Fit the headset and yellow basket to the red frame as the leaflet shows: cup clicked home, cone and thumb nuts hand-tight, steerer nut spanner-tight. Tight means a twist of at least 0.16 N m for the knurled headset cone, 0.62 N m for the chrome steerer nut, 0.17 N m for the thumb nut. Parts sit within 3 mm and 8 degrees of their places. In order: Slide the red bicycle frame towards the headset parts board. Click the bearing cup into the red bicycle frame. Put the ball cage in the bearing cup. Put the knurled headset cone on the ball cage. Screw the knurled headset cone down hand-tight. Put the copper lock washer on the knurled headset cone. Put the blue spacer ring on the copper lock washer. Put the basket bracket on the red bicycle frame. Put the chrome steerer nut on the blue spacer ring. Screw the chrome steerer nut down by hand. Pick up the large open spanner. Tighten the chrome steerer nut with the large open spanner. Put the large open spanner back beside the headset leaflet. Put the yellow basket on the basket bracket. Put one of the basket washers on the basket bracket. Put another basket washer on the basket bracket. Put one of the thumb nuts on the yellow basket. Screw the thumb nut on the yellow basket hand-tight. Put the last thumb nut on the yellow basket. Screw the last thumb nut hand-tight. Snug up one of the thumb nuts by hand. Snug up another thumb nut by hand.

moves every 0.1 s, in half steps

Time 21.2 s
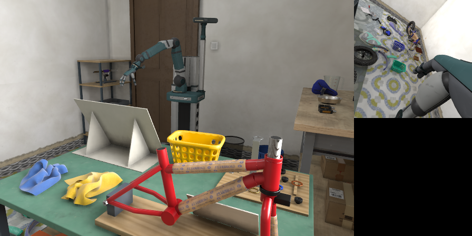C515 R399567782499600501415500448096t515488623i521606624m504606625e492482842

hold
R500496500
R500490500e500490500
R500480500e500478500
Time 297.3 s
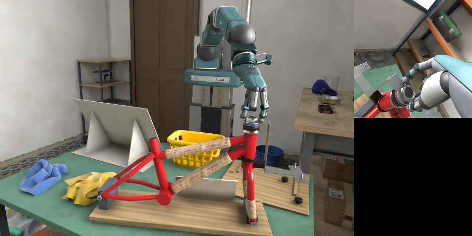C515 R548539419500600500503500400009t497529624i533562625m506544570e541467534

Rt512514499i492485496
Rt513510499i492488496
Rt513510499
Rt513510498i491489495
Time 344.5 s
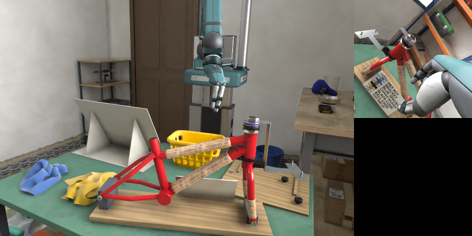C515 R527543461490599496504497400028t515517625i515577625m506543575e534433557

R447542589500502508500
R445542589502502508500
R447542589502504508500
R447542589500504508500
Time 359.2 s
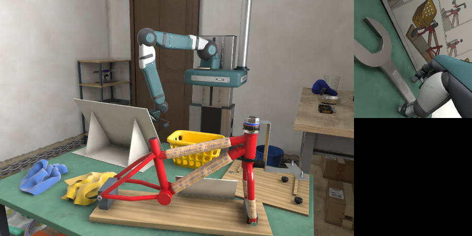C515 R442618579460587528442500418032t513515624i514580625m506544574e460484583

Rt503517497i502483497m500500497
Rt504526494i504474494
R502502500i503476495m500500497
Rt503516496i502485497m500500497
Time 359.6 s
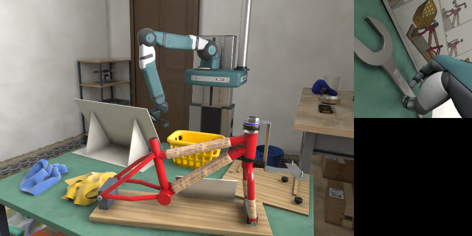C515 R442618579460587528442500418009t514530622i516563623m506544571e460484583

Rt502510498i501492499m500500497
Ri501491498m500500497
Rt502506499i500495499m500500497
R498502502t502501500i499500500m500500497
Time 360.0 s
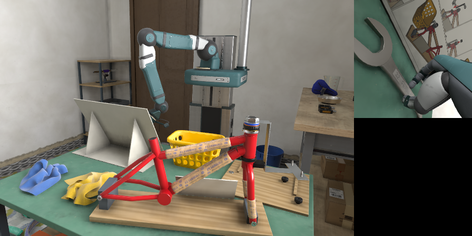C515 R443618579460587528442500418008t514530623i516563624m507544567e460484583

R497502505500504498500
R495502507497508495500t502500500m500500501
R494502509494512493500t501502500i501497500
R494502511494512493500i501496500m500500502
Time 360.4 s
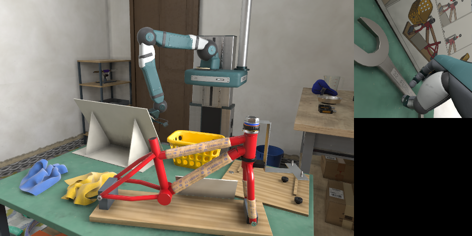C515 R442618580464589528438500422010t515530623i516566624m507544567e460483584

R495502513494512493500t500502500
R493504514494512493500m500500501
R493504514494512493500i501495499
R493504516496512493500
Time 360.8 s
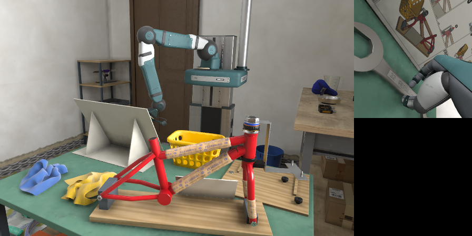C515 R441618582471592527431499427010t515530623i516565625m507544568e459481586

R493504516496512493500
R493504516495512495500
R493504516495512495500t500503500i500496499
R491504516495512495500
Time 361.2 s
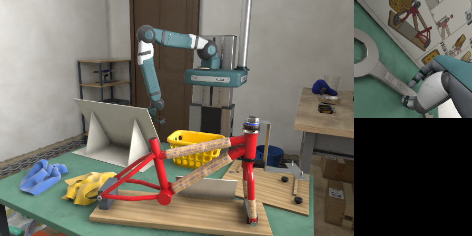C515 R440618584476594526426499433010t514529624i516564624m507544568e459480589

R491504516494512493500
R493504516494514493500
R493504516495512495500
R493504516495512495500
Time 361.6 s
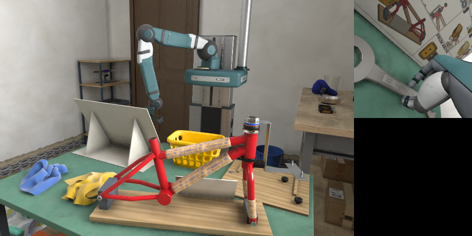C515 R439618587482595524420500440010t514529624i516564624m507544568e458479591

R493504516495512495500
R491504516493514495500
R493504516493514497500
R493504516495512497500
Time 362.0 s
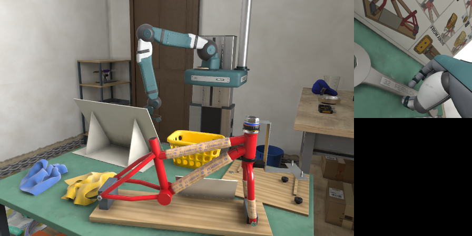C515 R438618589486597521415499447010t514529624i516564624m507544568e458478594

R493504516495512495500
R493504514493514495500
R493504516493514497500
R493504516493512497500
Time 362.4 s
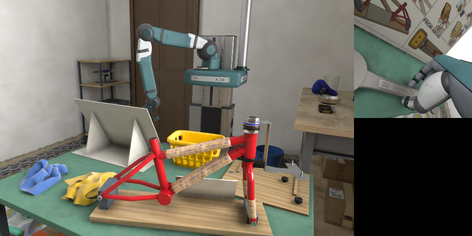C515 R437618592491598518411500455011t513528624i516564624m507544568e457478596

R493504516495512497500
R493504516493514497500
R493504516493514497500
R493504516493512497500
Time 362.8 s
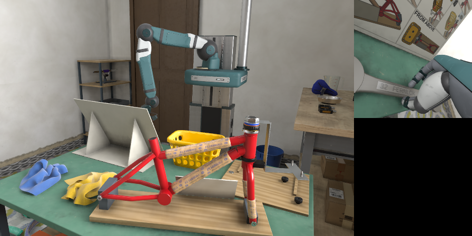C515 R436618594494599514407500463011t513528624i516564624m507544568e457477599

R493504516493512497500
R493504516493514497500t503506499i500497500m500500501
R494504518494514499500
R492504518494514499500
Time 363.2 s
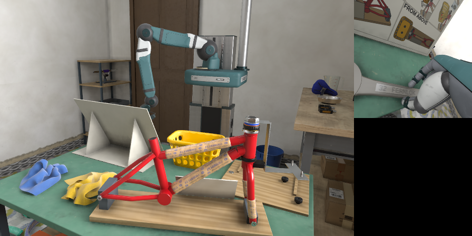C515 R435618596497599510404500472012t513528624i516565625m507544569e456477601

R492504520496512499500
R492504520496512499500
R495504515
hold
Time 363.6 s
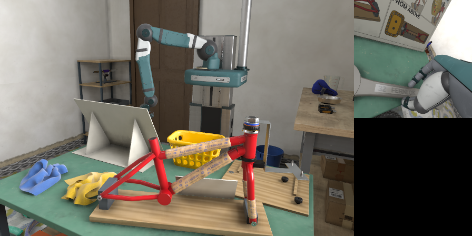C515 R434618599498600508403500478012t513528624i516565625m507544569e456477604

R499504504
hold
R500500500500500500500
hold
hold
Rt505506499
R500500500
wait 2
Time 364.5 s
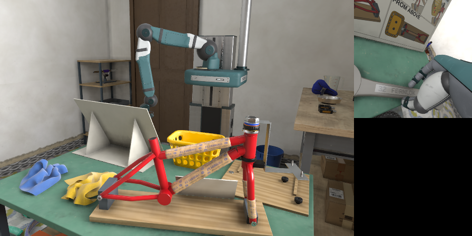C515 R434617599498600508403500477012t513527624i516565625m507544569e456477604

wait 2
Rt502503500i500498500
Rt500499500i500501500
Rt500497500i500502500
Rt500496500i500505500
Rt502494500i500507500m500500502
Rt502495500i499505500m500500503
Rt502497500m500500504
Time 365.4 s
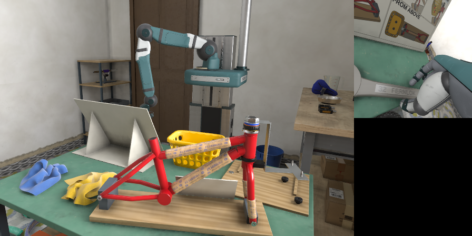C515 R434618599498600508403500477021t514522624i516572625m507544571e456477604

hold
R502500500502496500500
R504502497504492501500m500500501
R507502494507488503500
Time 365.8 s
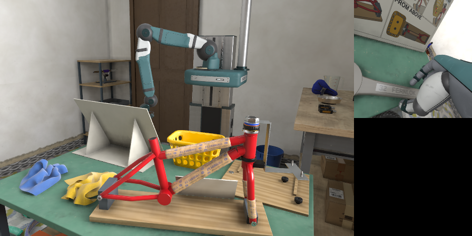C515 R434618599498600509403500476022t515521624i515572625m507544573e456477604

R509500492509484502500
R510500490509484504500
R510498488509484504500
R510498488509482504500
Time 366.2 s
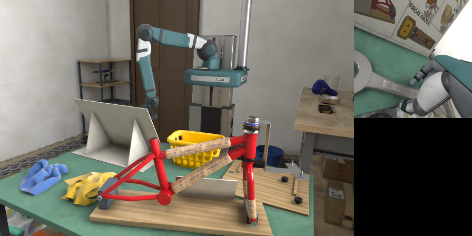C515 R436617597493599515407499464022t515521624i515572625m507544574e456477601

R510496488509482504500
R510498488509484504500
R510498488509484502500
R513498485509484504500
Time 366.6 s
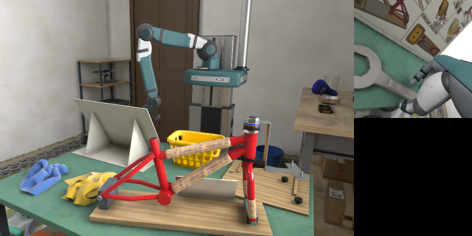C515 R438617595488597521412500453022t515521624i515572625m507544574e457477598

R517498482507482505500
R522502479507482505500
R526504476507482505500
R524506479505484503500
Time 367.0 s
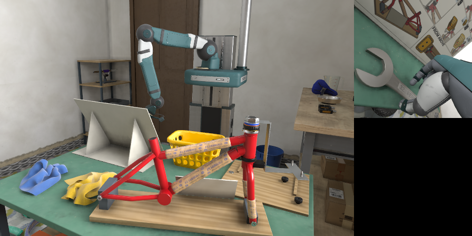C515 R441617591482595524419500442022t515521624i515572625m507544574e457479594

R520506479505486503500
R513504485502490502500
hold
hold
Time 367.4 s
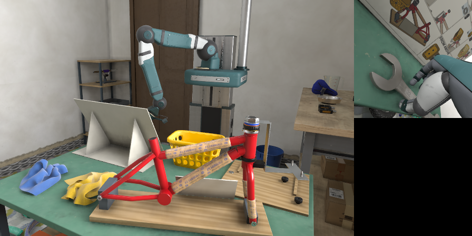C515 R444618588479594525423500436022t515521624i515572625m507544574e458480591

R500502500500500500500t501501500
Rt500505500i500496500
hold
hold
Rt501504500i500496500
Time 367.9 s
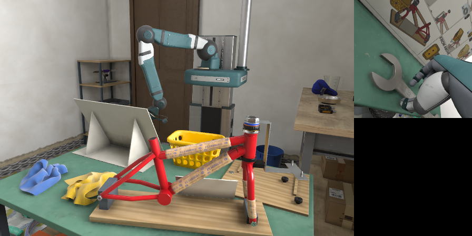C515 R444618588479594525423500436017t514525624i515570625m507544574e458480591

Rt501504500i500496500
Rt501504500i500496500
Rt500505500i500495500
Ri500495500
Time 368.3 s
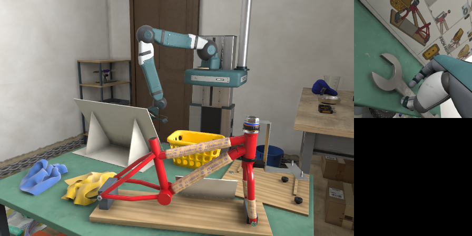C515 R444618588479594525423500436012t514528625i515566625m507544574e458480591

R500502500t500502500i500495500
Rt501500500i501494500
R500502500i501494500
R498502498500502498500t501505499i501496499
R495502497497504496500t501511497i501492497m500500498
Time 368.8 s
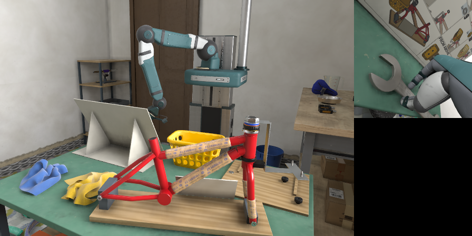C515 R444617587480595525423500437011t515527625i515562626m507544574e458480591

R491502496495508497500t501515496i502489496m500500497
R489502494493508497500
R486500493493508495500t502511497i501494498m500500497
R486500493493508495500t502510498m500500497
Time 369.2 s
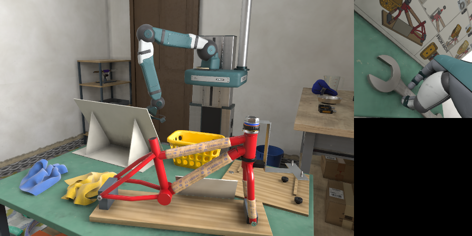C515 R442617586484596522419500441009t514529624i516561625m507544570e458479591

R486502493493508495500t502507499i500496499m500500497
R488502492493508495500
R486502493493508497500t502508498m500500498
R486504493493508497500
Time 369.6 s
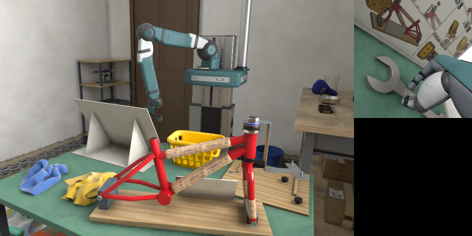C515 R440617585488597519416500446009t514528624i515561625m507544567e459478591

R488502492493508497500
R488502492493508495500
R485504499495508497500
R481504508498508498500
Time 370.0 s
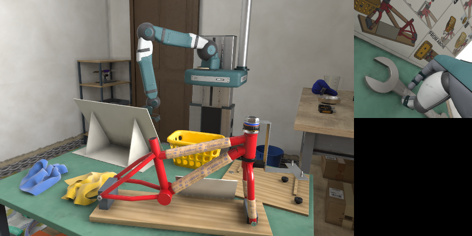C515 R438617584491598516413500451008t515529624i515561625m507544567e459477591

R479504517500506500500
R478504523500506502500
R479504527502504502500
R481504528502504502500
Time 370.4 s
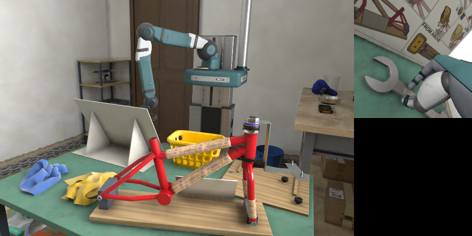C515 R434617589491598517411500454008t515530624i515561625m507544567e458477594

R483504524502506500500
R485504515498508498500
R487504507496508499500
R488504502494508499500
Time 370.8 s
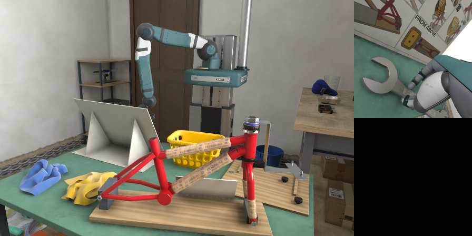C515 R432617591493598516409500459008t515530624i515561625m507544567e457477597

R488504501494510499500
R488504501493510497500
R489504498493510497500i501495499m499500501
R489504498494508499500
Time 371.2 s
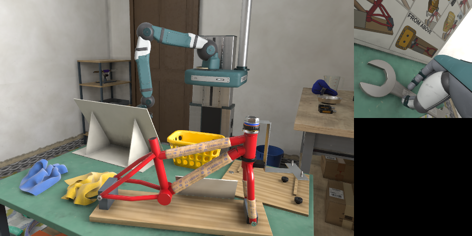C515 R431617591496599512406500465007t514530624i516559625m506544567e457476598

R489504498494508499500
R489506496493508497500
R489506496496506499500t502507499i500498499
Ri500497499m500500499
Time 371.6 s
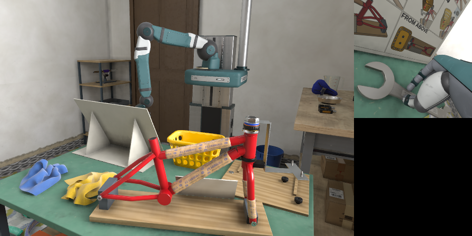C515 R429617590498600509405500469003t514532623i516556624m506544568e457476598

Rt502508498i500496498m500500498
Rt502509498
Rt503510497i501495498m500501498
R493508506498504500500m500501498
R488506513498506500500m500501498
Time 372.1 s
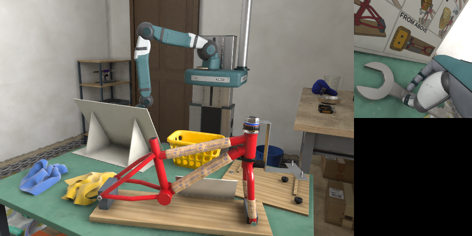C515 R429617591498600508404500471003t515532623i517556624m506545565e457476598

R485506517498508500500m500500498
R485506517496510501500
R488506513496510501500t501510498
R491506506496508499500
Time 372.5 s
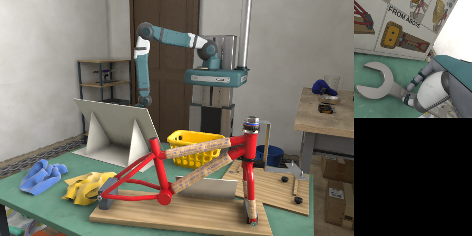C515 R426617593499600506403500476003t515532623i517556624m506545563e457476601

R490506502496508499500
R488506502494508501500
R490506500494508501500
R490508500494508499500
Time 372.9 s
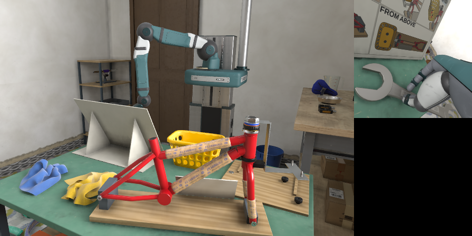C515 R425617593500600502402500481003t514532624i517556624m506545563e457476601

R489508498494508499500
R489508498494508501500
R490508500494508501500
R490508502494508501500
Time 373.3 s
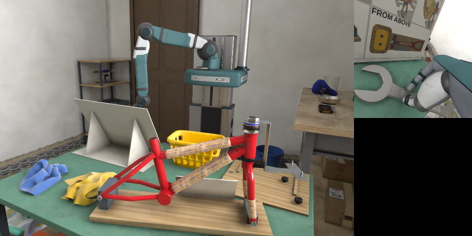C515 R424617593501600499401500487003t514532624i517556624m506545563e457476601

R489508506496508501500
R488508513496508501500
R490508512498508500500
R496508509498504500500
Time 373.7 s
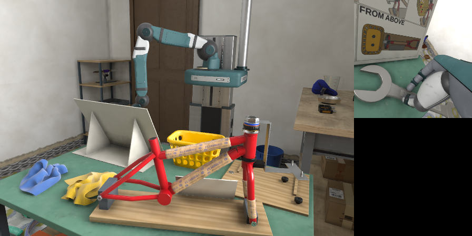C515 R422617594501600496400501491003t515532624i517556624m506545563e456476603

hold
hold
R492508510498504500500
R485508517498506500500
R482508522498508500500
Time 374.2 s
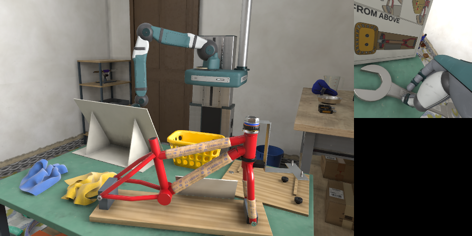C515 R421617596501600496400501494003t515532624i517556624m506545563e456476604

R484508522498508502500
R489508515
hold
hold
hold
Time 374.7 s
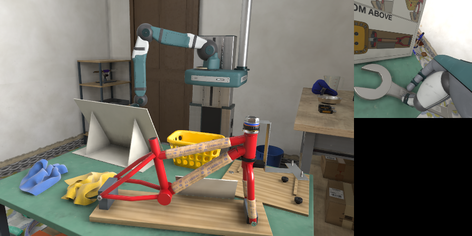C515 R419617597500600495400500497003t516532624i517556624m506545563e456477606

R497496505t500509497i500495498
R496488509502500502500t500504499i500501500m500501503
R494486520507494503500t500497500i499508501m500497506
R494490532513490503500t499489502i498513503m500499506
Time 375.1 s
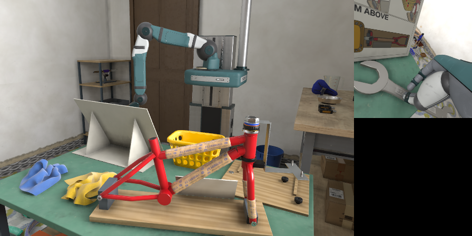C515 R419615600499600498400499494002t516535623i516559624m506543567e456475607

R493496542517486505500
R489498547519484504500t499493501i499506501m500500503
R490498549521482504500t500496500i500503500m500500502
R490498549521482504500t500497500i500503500m500500502
